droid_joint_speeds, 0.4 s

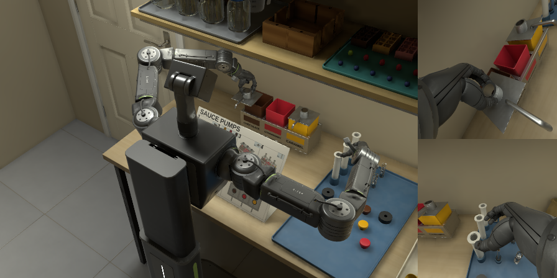R joints 97 97 -102 110 110 -33 31, 483 -374 199, 18 68 -71, 97 -25 0, 48, tips 13 9 105, 20 70 106, 5 69 105, -9 34 55, -18 33 50. L joints 109 45 -105 103 82 -54 37, 567 129 217, -1 -1 -100, -90 45 1, 27, tips 13 -18 104, 20 -59 106, 5 -58 105, -8 -36 47, -18 -35 43. Torso joints 734. Base. Camera -767 -805 1391, 56 50 -66, 62 -78 -6

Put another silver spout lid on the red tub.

[0.00, 0.00, 0.00, 0.00, 0.00, 0.01, 0.00, 0.39, 0.000, 0.000, 0.000, 0.000, 0.000, 0.000, 0.000, 0.000, 0.000, 0.000, 0.000, 0.000, 0.000, 0.000, 0.000, -0.15, -0.62, 0.05, -0.63, 0.06, 0.06, -0.05, 0.84, 0.000, 0.000, 0.000, 0.000, 0.000, 0.000, 0.000, 0.000, 0.000, 0.000, 0.000, 0.000, 0.000, 0.000, 0.000, 0.002, 0.000, 0.000, 0.000]
